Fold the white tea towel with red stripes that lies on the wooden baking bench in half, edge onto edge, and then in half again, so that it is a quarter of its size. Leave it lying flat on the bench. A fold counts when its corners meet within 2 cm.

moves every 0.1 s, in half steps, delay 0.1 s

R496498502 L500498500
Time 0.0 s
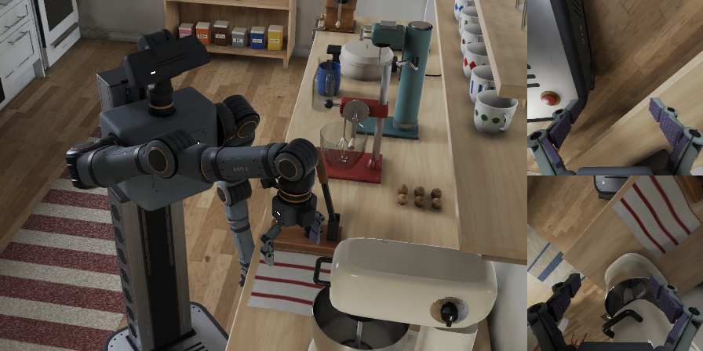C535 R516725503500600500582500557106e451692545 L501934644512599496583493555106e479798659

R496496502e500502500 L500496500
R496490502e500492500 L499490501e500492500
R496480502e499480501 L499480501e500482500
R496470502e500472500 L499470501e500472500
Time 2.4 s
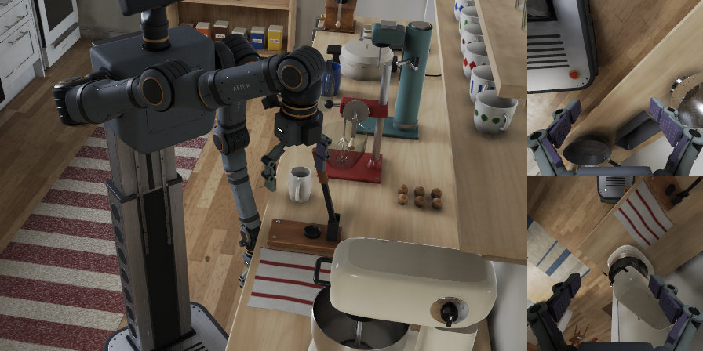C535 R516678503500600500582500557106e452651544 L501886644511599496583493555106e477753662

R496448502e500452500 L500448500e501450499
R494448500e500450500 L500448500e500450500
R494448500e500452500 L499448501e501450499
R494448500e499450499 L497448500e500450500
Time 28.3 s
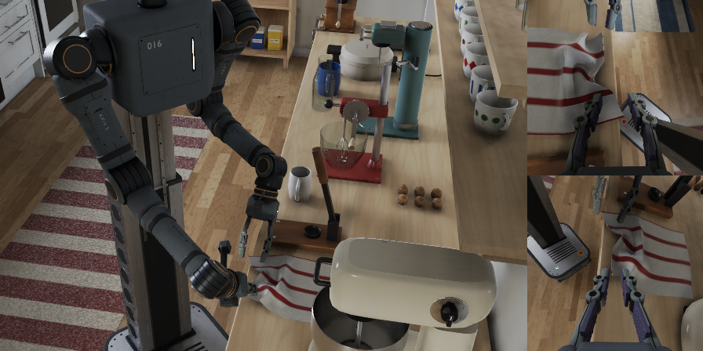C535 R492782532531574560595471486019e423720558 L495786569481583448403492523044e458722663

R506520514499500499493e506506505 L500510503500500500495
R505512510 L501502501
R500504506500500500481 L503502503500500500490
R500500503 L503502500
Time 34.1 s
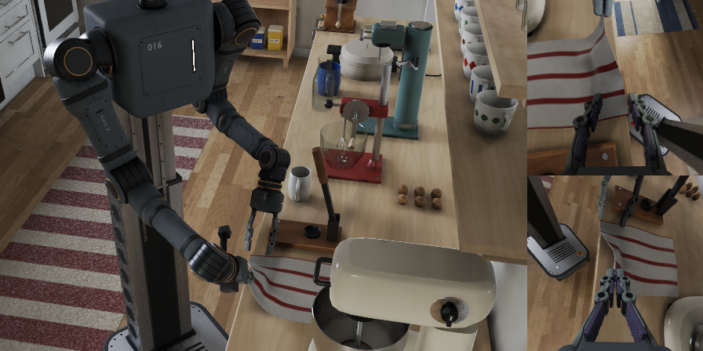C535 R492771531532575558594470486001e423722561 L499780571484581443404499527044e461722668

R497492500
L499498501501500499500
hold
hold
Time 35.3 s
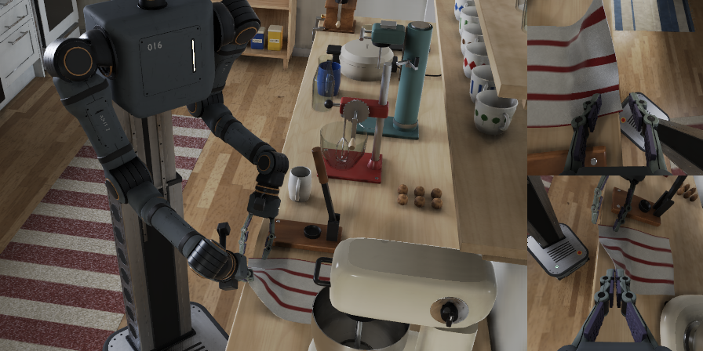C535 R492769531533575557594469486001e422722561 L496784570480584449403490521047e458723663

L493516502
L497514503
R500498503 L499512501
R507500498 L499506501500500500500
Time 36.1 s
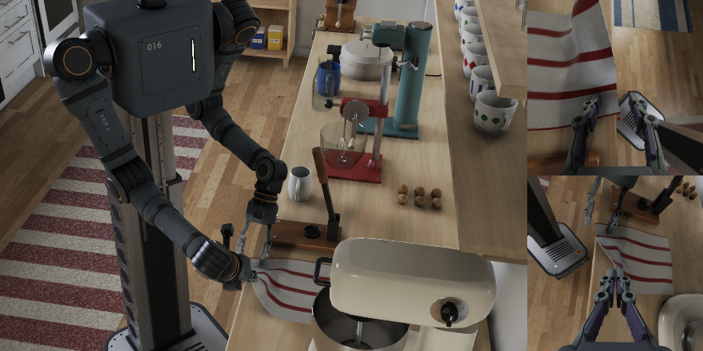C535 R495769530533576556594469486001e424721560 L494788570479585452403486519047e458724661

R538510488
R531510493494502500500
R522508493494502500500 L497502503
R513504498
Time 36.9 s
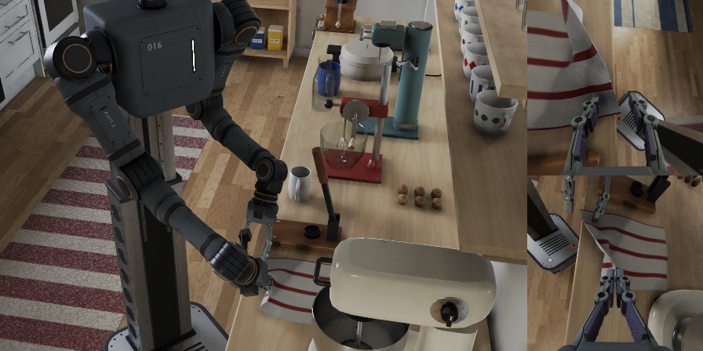C535 R503773528533579552594469487001e430717557 L495788570479585452403486519047e458724661

R513500498500500494500 L497504503497500497500
R521502495500500492500 L497504503493500496500
R522502493501500490500 L497504503491498495496
R522502493501500490500 L499504501493498493500
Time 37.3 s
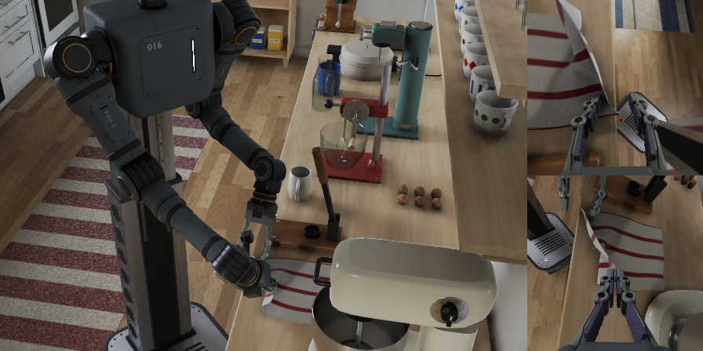C535 R506773527535578552593466487001e431716556 L495788570481584449402489519047e457723662

R517502496 L499502501494500495491
L501502501497500494500
R503498500 L504502501498500496494
L504500501
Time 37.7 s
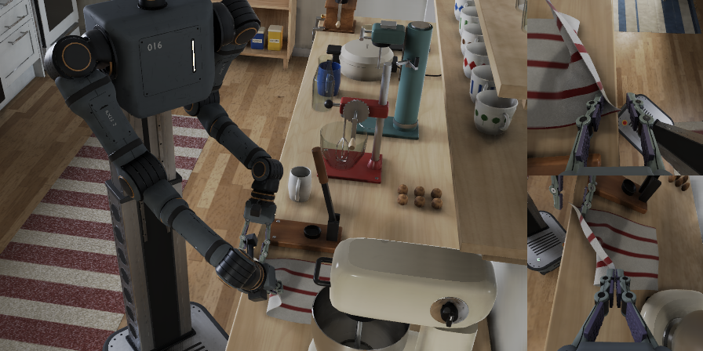C535 R509774526538576553592463487001e432714554 L495789570484583446402494519037e456722663

L504500501500500497495
L506500500500500497500
L506500500500500497494
L506500500
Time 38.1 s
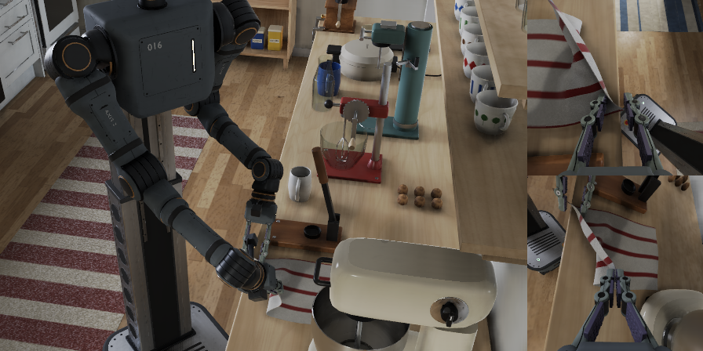C535 R509774526538576552592463487001e432714554 L496789570486583446402496519027e456722663

L504500501
L503500500
hold
hold
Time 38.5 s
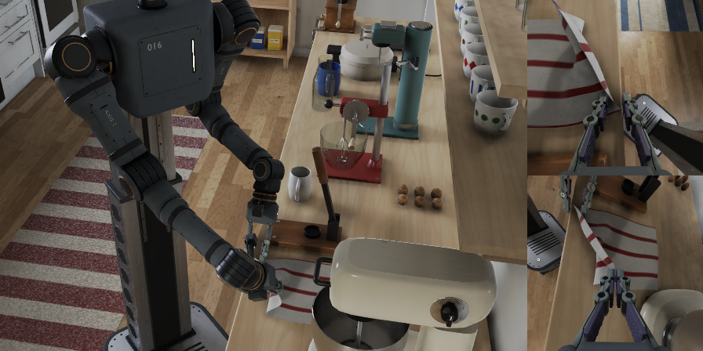C535 R509774526538576552592463487001e432714554 L497789570486583446402496519023e457722664

hold
L503498500500500500491
L506498500500500500490
L507498498499500499490
L507498498499500499490
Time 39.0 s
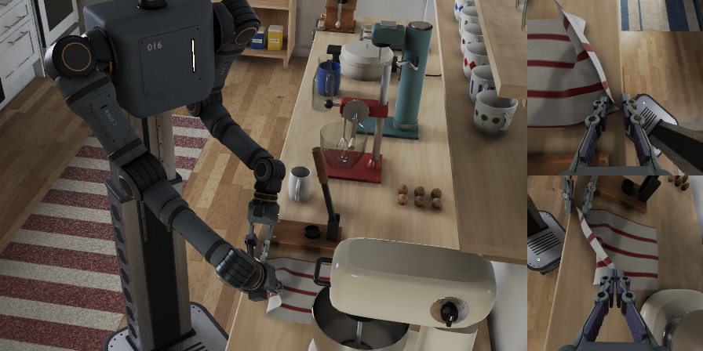C535 R509774526538576552592463486001e432714554 L498789569486583446402496519015e458723663

L507498498500500500493
L506498500500500500493
L504496501500500500493
L503496500
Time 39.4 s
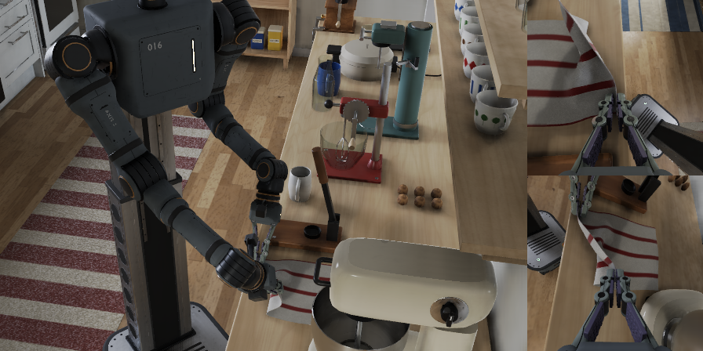C535 R509774526538576552592463487001e432714554 L499789569486583446402496519003e459723664

hold
L499498501500500500495
L499498501
hold
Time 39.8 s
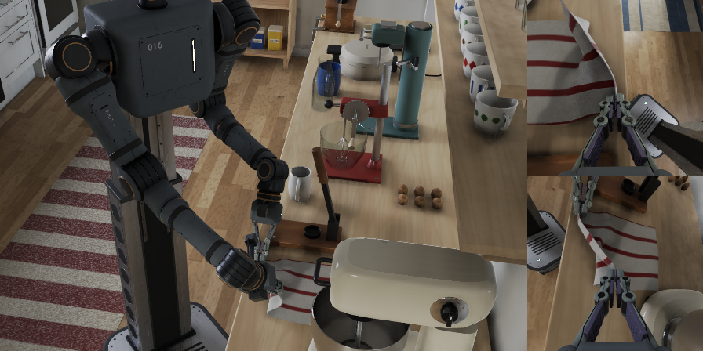C535 R509774526538576552592463487001e432714554 L500788569486583446402496519002e460724664

hold
hold
hold
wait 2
R487488502501500499500 L499480504499498501500
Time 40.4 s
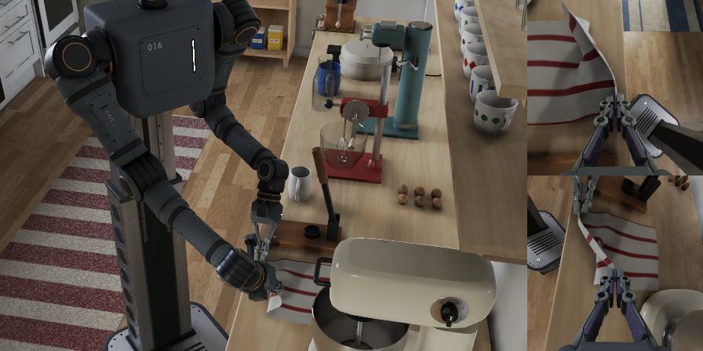C535 R509774526538576552592463487001e432714554 L500788569486583446402496519001e460724664

R476478500503498497500 L499460507
R463464499504498496500 L500438511497496506500
R457456499504498496500 L500424511497496506500
R455448502504498496500 L500412508496496507500
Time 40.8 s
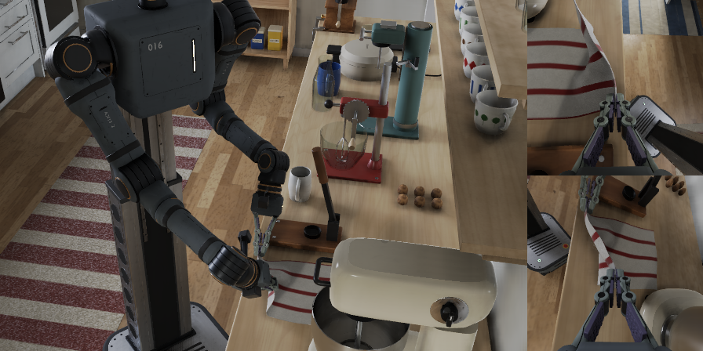C535 R505770525539575553591462486001e430716555 L500781570486582445402494517001e459723666

R455442505504496493500 L499406507496498507500
R456438503502496491500 L496404507495498509500
R458438505502498489500 L495406506495498509500
R465440506501498490500 L493414505495498506500
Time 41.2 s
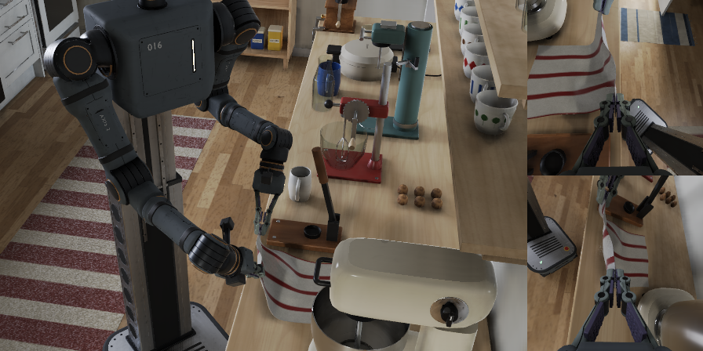C535 R497759526542572555590458487001e424720558 L500764572484580442402491515001e462722670

R472444507501498490500 L492424503495498506500
R479454505502498491500 L492438503
R485464505501498493500 L493452502497500503500
R489478503 L496472502
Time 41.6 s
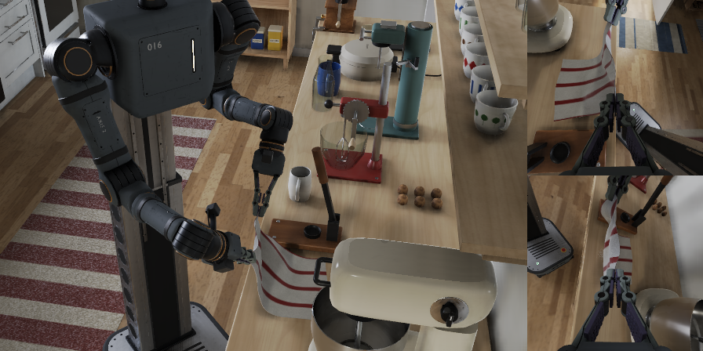C535 R492750527546570555587453487001e419723560 L499750572482578440402488514001e465722673

L497488500
L499496501499500501500
hold
hold
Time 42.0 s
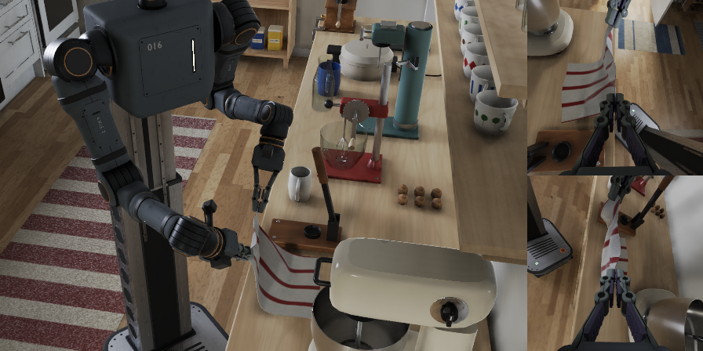C535 R492748527546569555587452488001e418723560 L499748572481577439402488515001e466722673

hold
R499498501
R501498501 L499498501501500499500
R511502502501500501500 L509502502507500495500
R523504502503500506500 L523504502514500491500
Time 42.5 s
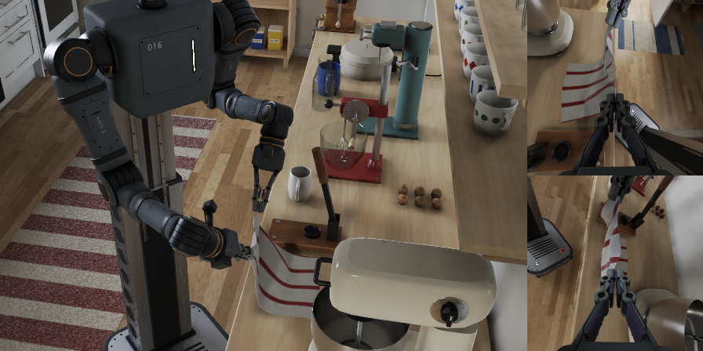C535 R492748527546569556587452488001e418723560 L499748572481577439402488515001e467722674

R537512504503500508500 L538512503522500488500
R550520505503500511500 L550520505529500483500
R560530506502500513500 L558530505533500479500
R564538504502500513500 L561538504534500477500
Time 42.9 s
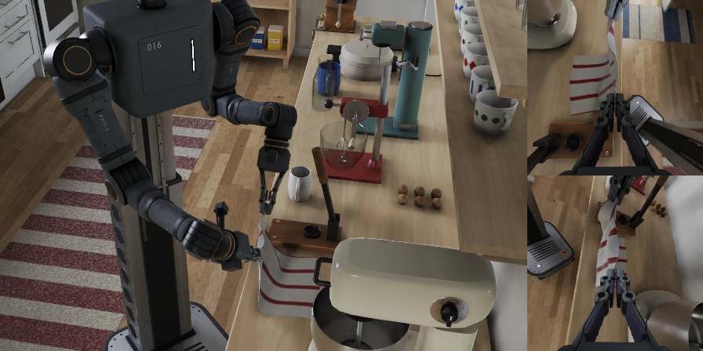C535 R498750527543570557589456487001e424720558 L505750572487585449401493514001e469725666

R564548502500500511500 L562548503534500477500
R564556499500500511500 L564556502534500477500
R561560499499502510500 L562560500532500477500
R557558498498502509500 L555560499527498479500
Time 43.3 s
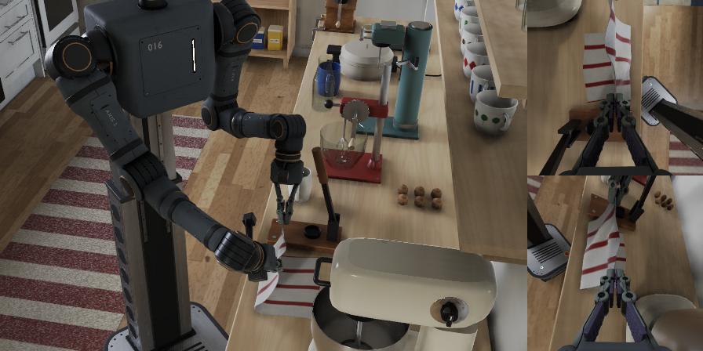C535 R510759527536572559592464487001e434712553 L516759573498595468401503514001e470728653

R545550498496502507500 L544552500520498481500
R532538497496502504500 L533540500515498484500
R517522499 L518524501509500490500
hold
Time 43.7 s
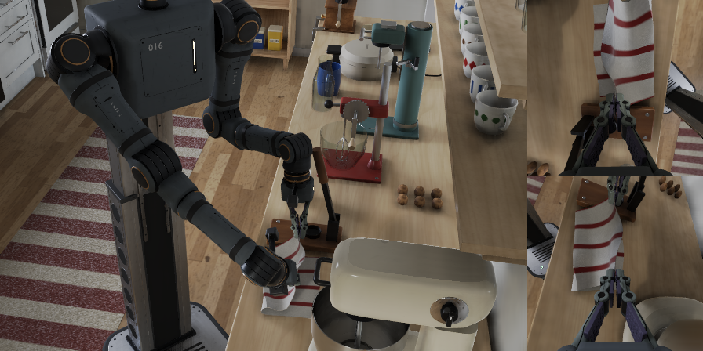C535 R520769527532574559594469487001e443699544 L526769572509598483402512514001e472729646

hold
hold
hold
hold
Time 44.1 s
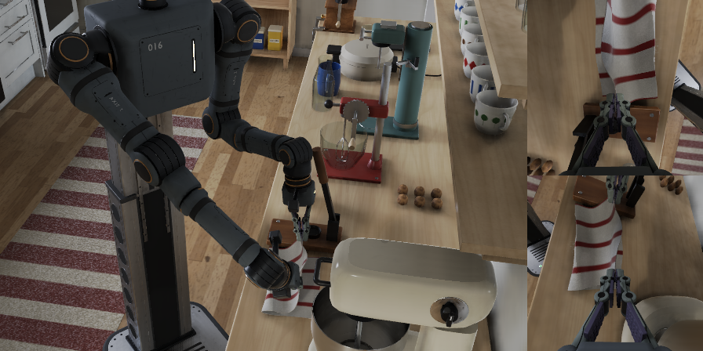C535 R521771527533575558594469486001e445694541 L527770572511598485402513515001e471729645

hold
R494496503
hold
R493496505
hold
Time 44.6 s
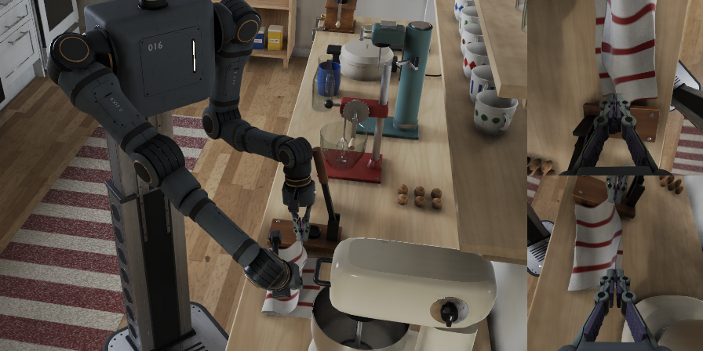C535 R521771527533575558594469486001e444695541 L527770572511598485402513515001e472729645

hold
hold
R499504501497502494500 L503506500506500503500
R503512500492502488500 L508516500512498505500
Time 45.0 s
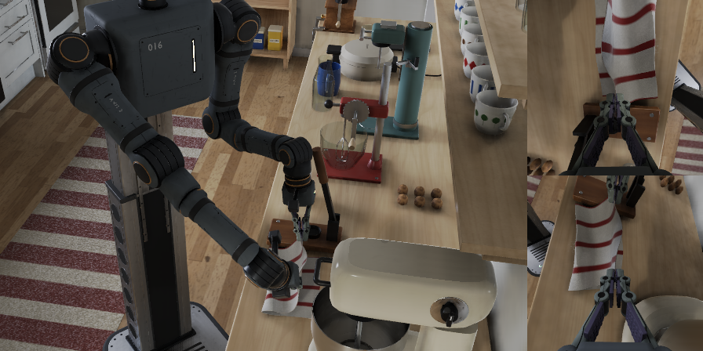C535 R521771527533575558594469486001e444695542 L527770572511598485402513515001e472729645

R506524500488504481500 L516526501520498510500
R510530498486506477500 L518534501525498515500
R513538498485506472500 L521540498528500517500
R515540498483506471500 L521544498529500519500
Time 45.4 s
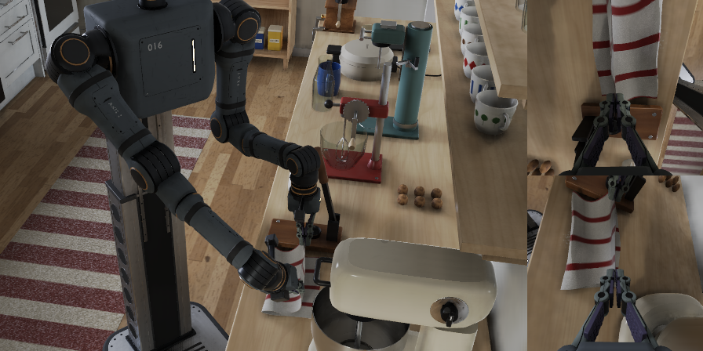C535 R522775527542574553590459486001e441703547 L529775572505600496401505515001e479730640

R514540499485506472500 L518542498528500517500
R511534500486506477500 L514538499525500515500
R507526498488506481500 L510530501519500512500
R504520498489506485500 L506524503515500511500
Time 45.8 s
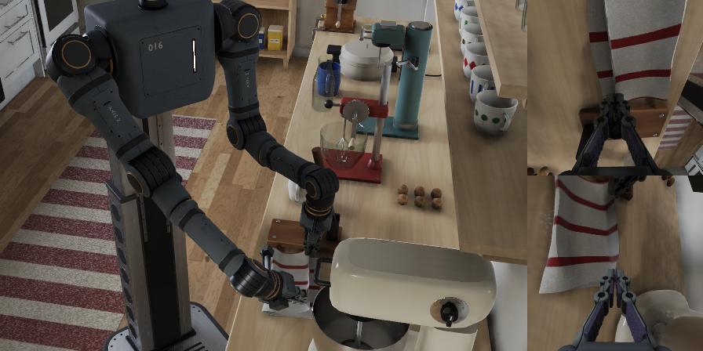C535 R525782526555570545581443488001e438708550 L533783571493599513401492514001e490729631

R500510497 L503512503
hold
L497500506
hold
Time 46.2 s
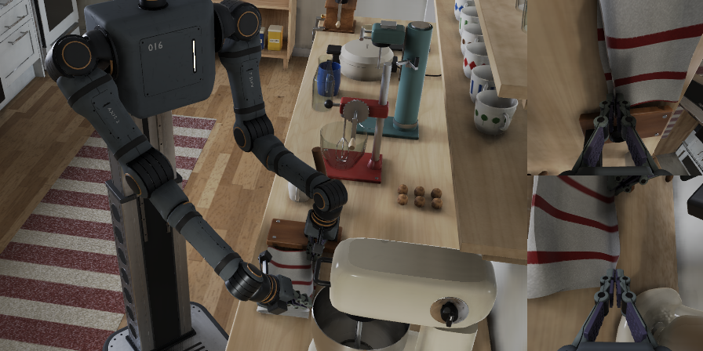C535 R526785526561568541577438489001e436710551 L535786571489598519402486514001e494728627

hold
R497496497 L496500504
hold
R496498496 L493500499
R494500495 L490500493
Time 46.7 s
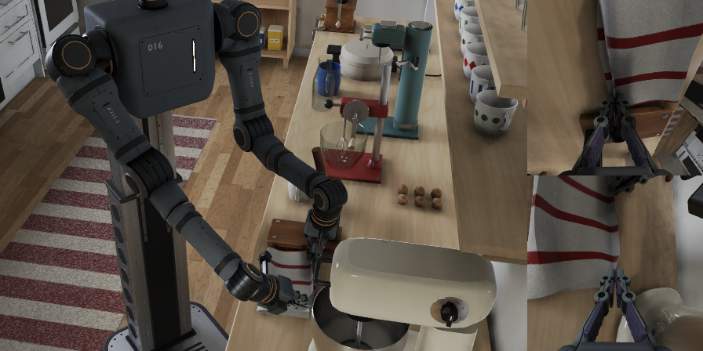C535 R526785526561568541577438489001e436709551 L535786571489598519402486514001e494728627

R495500493499502499500 L491502492
R497498492496502499514 L493502493501502501514
R498494493497502497508 L498500496500502500508
R503490497497502497518 L504498498500500500517
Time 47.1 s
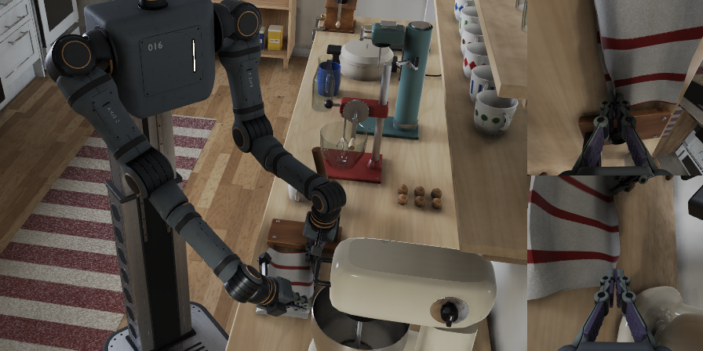C535 R526786525562568540577437489001e437709550 L534787569489597519402486514003e493727625

R504488501498502496500 L510494498500500497500
R506484503497502494500 L511492500498500496500
R506480500500500494500 L511488500498500493500
R507476498503496494500 L508482500498500490500
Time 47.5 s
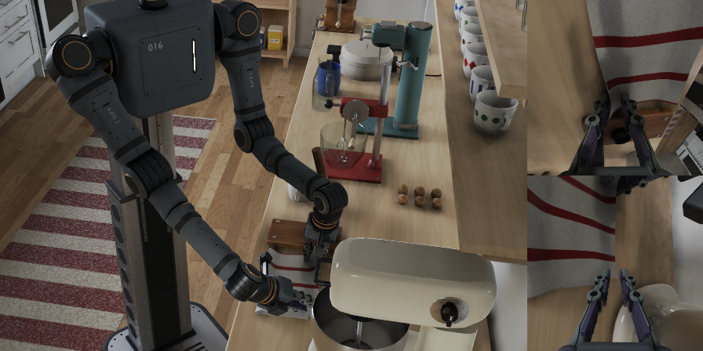C535 R527785524564567538575435489020e436710552 L535787569490598519402487514020e494727625

R503468494506494500500 L504472496497500489500
R500462492506496505500 L501462490494500489500
R491454486508496515500 L497452486488500489500
R484450485508496524500 L492446482483500489500
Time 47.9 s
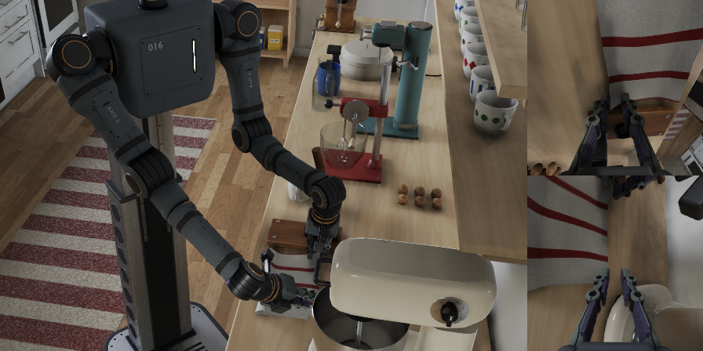C535 R529780523563566541575435489019e437708549 L537782568496598517401493514020e492727625

R474450487507498534500 L492448482480500492500
R470458491506500538500 L492456482483500498500
R476472497504500528500 L494474489489500500500
L497488494
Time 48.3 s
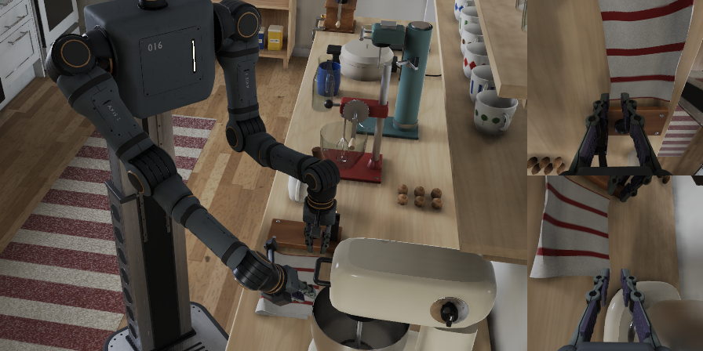C535 R525772520549575544586451487019e439705548 L536773565501600506401500515020e489728627

hold
hold
hold
R482498505503500506525
